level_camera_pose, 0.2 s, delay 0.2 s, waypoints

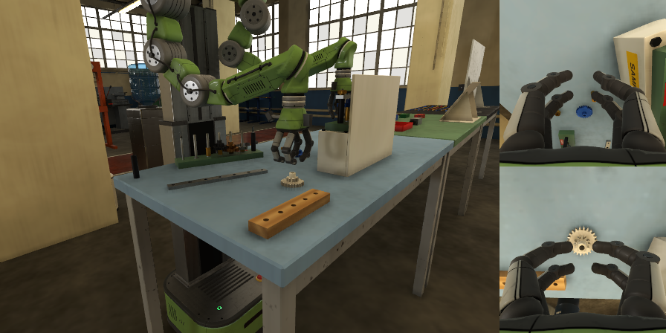R 111 196 725, -1 100 1, 66 0 75, 25, tips 19 -20 131, 18 21 131, -18 20 131, -18 -21 131. L 374 113 1149, 0 100 0, 39 0 -92, 30, tips 18 23 147, 18 -23 147, -18 -23 147, -18 23 147. Base. Camera 1118, -1 27 96, 100 3 0
R528549431499600501566500575025t500500500i500500500m500500500r500500500 L593528537500600500539500408030t500500500i500500500m500500500r500500500 B500500500

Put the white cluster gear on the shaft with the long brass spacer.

R532553428500600500566500575025t500499500 Lt500499500r500499500
